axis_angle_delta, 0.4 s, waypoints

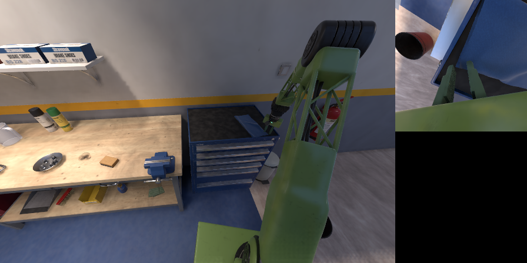R 828 -214 976, 0 0 -100, 50 87 0, 25. Base. Head 8 42. Camera 23 206 1652, 74 10 -67, 14 -99 0

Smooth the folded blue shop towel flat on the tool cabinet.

position: 0.1 1.5 4.1; rotation: 0.00 -0.01 1.00 10.2; gripper: 6.1
base: 0.0 0.0 0.0
head: 0.1 0.1
